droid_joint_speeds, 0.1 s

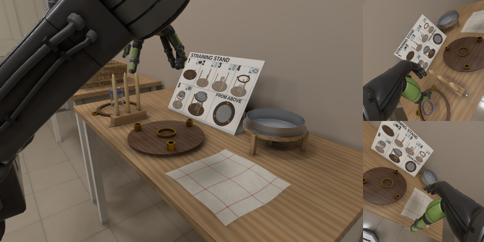R joints 135 30 -92 105 97 -90 75, 422 -65 300, 0 0 -100, 100 0 0, 96, tips 15 -12 123, 21 106 124, 4 106 125, -13 107 122, -28 104 102. L joints 90 57 -38 80 83 -105 -5, 495 383 282, 0 0 -100, -90 43 0, 44, tips 15 -17 124, 24 -75 125, 6 -76 125, -10 -40 66, -22 -39 60. Torso joints 257. Base. Camera 133 -587 395, 53 76 -38, 82 -58 -1

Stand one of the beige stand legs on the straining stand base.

[0.00, 0.00, 0.00, 0.00, 0.00, 0.00, 0.00, 0.00, 0.000, 0.000, 0.000, 0.000, 0.000, 0.000, 0.000, 0.000, 0.000, 0.000, 0.000, 0.000, 0.000, 0.000, 0.000, 0.09, -0.28, -0.03, -0.48, 0.11, -0.04, -0.65, 0.65, -0.010, 0.096, 0.018, 0.010, -0.051, 0.007, 0.000, -0.040, 0.017, 0.000, 0.000, 0.010, 0.000, 0.000, 0.020, 0.000, 0.000, 0.000, 0.00]
